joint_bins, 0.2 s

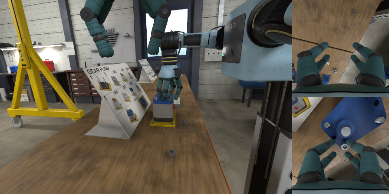R joints 94 15 -95 112 -88 85 45, 339 22 126, -1 0 -100, -63 -78 0, 23, tips 19 -19 131, 19 21 132, -19 19 131, -19 -18 131. L joints 119 80 -91 110 -75 115 -131, 381 374 310, 0 0 -100, -96 -27 0, 57, tips 18 37 131, 19 -36 131, -19 -37 131, -19 37 131. Torso joints 754. Base. Camera 305 603 294, 22 -94 -27, -98 -22 -5

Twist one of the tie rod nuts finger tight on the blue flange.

133 131 126 139 131 125 136 49 128 128 128 128 128 128 128 128 128 128 128 128 129 127 128 127 129 129 129 133 128 128 128 128 128 128 128 128 128 128 128 128 127 128 128 128
